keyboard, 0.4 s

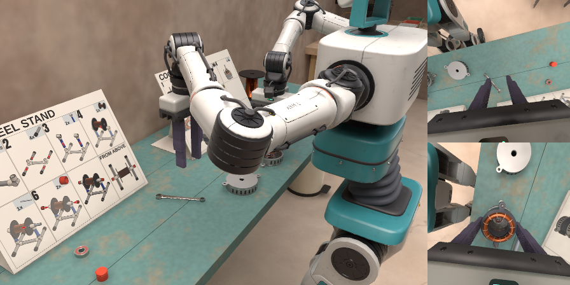R 184 551 1091, 0 100 0, -88 0 47, 92. L -57 441 787, 0 100 0, -61 0 -79, 44. Base. Camera 618, 0 45 89, 100 0 0

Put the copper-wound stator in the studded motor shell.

R> f10 x10
